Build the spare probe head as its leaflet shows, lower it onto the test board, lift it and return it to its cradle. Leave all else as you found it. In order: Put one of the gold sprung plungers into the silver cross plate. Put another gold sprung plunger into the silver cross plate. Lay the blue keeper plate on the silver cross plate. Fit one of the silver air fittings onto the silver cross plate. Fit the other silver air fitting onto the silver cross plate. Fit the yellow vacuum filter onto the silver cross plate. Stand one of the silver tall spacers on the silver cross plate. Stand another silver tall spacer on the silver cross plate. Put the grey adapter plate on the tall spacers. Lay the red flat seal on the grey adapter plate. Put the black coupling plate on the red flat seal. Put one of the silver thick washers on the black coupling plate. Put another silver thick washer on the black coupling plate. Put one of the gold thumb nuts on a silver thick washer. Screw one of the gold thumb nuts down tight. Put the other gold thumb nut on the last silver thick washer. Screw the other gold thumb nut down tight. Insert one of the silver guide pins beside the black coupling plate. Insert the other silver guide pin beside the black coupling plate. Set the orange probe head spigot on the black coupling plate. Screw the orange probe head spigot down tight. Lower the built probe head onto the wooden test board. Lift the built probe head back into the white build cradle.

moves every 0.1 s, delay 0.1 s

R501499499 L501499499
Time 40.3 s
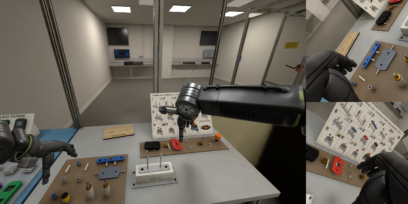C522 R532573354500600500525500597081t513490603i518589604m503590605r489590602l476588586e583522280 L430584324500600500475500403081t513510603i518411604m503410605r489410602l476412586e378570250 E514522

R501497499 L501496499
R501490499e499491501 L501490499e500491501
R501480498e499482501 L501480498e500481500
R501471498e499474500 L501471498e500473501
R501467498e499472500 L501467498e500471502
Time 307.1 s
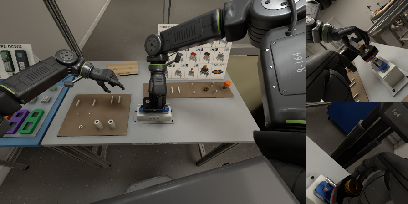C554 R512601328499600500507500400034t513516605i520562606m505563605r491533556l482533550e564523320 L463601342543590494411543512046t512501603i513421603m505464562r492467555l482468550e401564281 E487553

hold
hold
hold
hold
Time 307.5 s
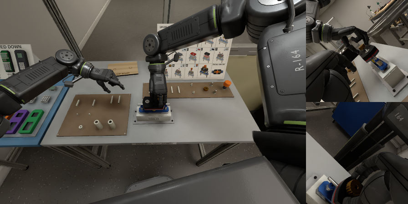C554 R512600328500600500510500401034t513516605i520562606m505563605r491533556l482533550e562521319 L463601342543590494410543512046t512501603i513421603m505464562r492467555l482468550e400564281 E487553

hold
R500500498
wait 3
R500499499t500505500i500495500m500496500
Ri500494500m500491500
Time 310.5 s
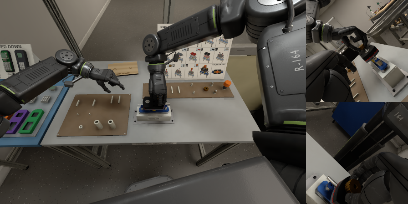C554 R512601328500600500510500401019t512523604i520555606m505554605r492533549l483532546e562521319 L463601342543590494411543512046t512501603i513421603m505464562r492467555l482468550e400564281 E487553

R501500499500513500500e512508502
R501500499500524500500e526515502
R501500499501534500500e540523501
R501500499501548500500e554530497
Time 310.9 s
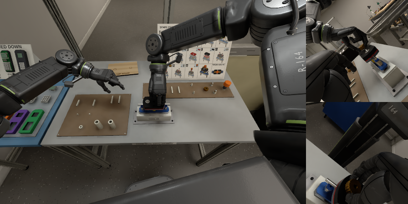C554 R512601328500600500494500400019t511523604i520555606m505554605r492533549l483532546e566523319 L463601342543590494411543512046t512501603i513421603m505464562r492467555l482468550e400564281 E487553

R501500499500559500500e564537491
R501499499500566501500e566531483
R501499499500569501500
R501499499500570501500e551508474
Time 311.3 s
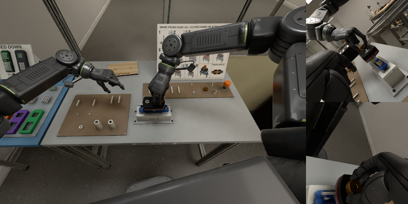C554 R512601328501600500436501423019t510523604i520554606m505554605r492533549l483532546e584533317 L463601342543590494411543512046t512501603i513421603m505464562r492467555l482468550e400564281 E487553

R500499499500569501500e541499474
R500500499500565501500e533497477
R500499499501561501500e521489481
R500499498501558501500
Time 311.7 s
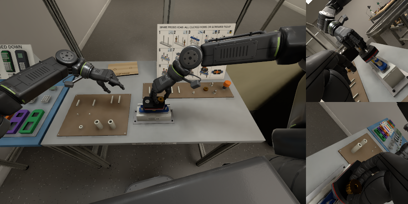C554 R512601329502600500401502488018t509524604i520554606m506555605r492533549l483532546e598534309 L463601343543590494411543512046t512501603i513421603m505464562r492467555l482468550e400565281 E487553

R500499498501556501500e502487493
R500500497501556501500
R500500498501560501500
R500499500501565501500e478505518
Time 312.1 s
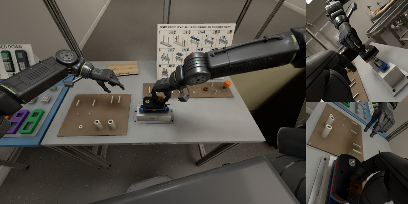C554 R512601328502600499417502556018t508524604i520554605m506556605r492533549l483532546e601530306 L463601343543590494411543512046t512501603i513421603m505464562r492467555l482468550e401564281 E487553

R500499500502569501500
R499499500502569501500e446488529
R499499499502564500500e435474525
R500499499502557499500e430462517
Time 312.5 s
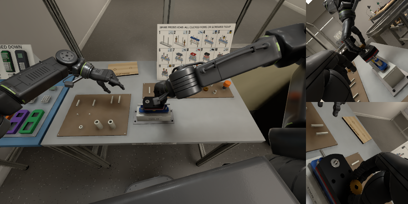C554 R511601328499600498469501595018t507524604i521554605m506556605r492533549l483532546e593531312 L463602343542590494410543512046t512501603i513421603m505464562r492467555l482468550e400564281 E487553

R500499499501548498500e434459508
R501499499501540498500e442463501
R501499499501531498500e453469497
R502499499501524498500e463476495
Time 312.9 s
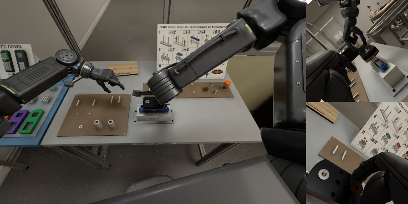C554 R511601328499600500521501598017t505525603i520553605m506556605r492533549l483532546e573519316 L463601342543590494411543512046t512501603i513421603m505464562r492467555l482468550e401564281 E487553

R502498499500515499500
hold
hold
hold
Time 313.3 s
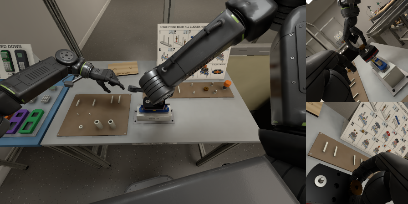C554 R512601328499600500536500593017t505525603i521553605m506556606r492533549l483532546e564513315 L463601342543590494411543512046t512501603i513421603m505464562r492467555l482468550e401564281 E487553

hold
R501499499
Rt505510498i499495499m500495499
R501499499500501500500t501500500i500499500m500499500
Rt500499500i500501500m500501500
Rt500499500i500502500m500502500
Rt501498500i500503500m500502500
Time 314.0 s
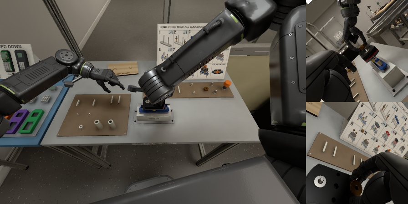C554 R512601328500600500537500593020t504523604i521554606m506557606r492533549l483532546e564513315 L463601342543590494411543512046t512501603i513421603m505464562r492467555l482468550e400564281 E487553

Rt501498500i500503500m500503500
Rt504492500i500510499m500507499r500500502l500500501
Rt505492501i499509500r500500503
Rt506493501i499507500m499505500l500501503
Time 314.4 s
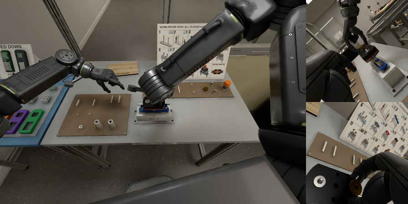C554 R512600328500600500537500593031t507518604i521560605m506562605r492533550l482532546e564513315 L463601343543590494411543512046t512501603i513421603m505464562r492467555l482468550e400564281 E487553

Rt504497501m499502500
Rt503499500r500500502
Rl500500501
Rr500500502l500500501
Rl500500501
hold
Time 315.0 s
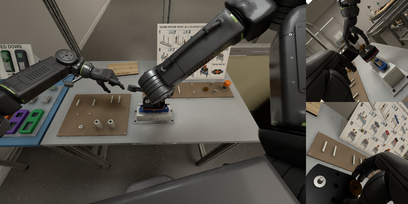C554 R512600328500600500537500593039t512514604i520565605m505565605r492533554l482533550e564513315 L463601343543590494411543512046t512501603i513421603m505464562r492467555l482468550e400564281 E487553

Rr500501501
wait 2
R501496499t500502500i500498500m500499500e497494497
R501493499t501511499i499494499m500495499r500500499l500500499e496489494
R501488499t500503500i500498500m500499500r500500501l501500500e495484490
R501485499t501512498i499494499m500494499r500500499l500500499e499482488
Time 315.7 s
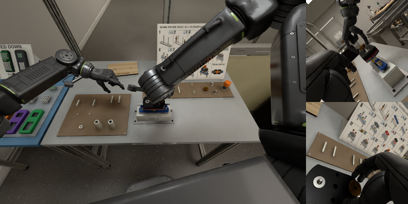C554 R512600328500600500537500593035t513516604i520563605m505564605r492534555l482533550e563511314 L463601342543590494411543512046t512501603i513421603m505464562r492467555l482468550e400564281 E487553

R507485503500496500500t500496500i500502500m500500501r500500501l500500501e507482486
R513487507500491500500e519486486
R522491512500485499500
R527495516500480500500t500497501m500501500
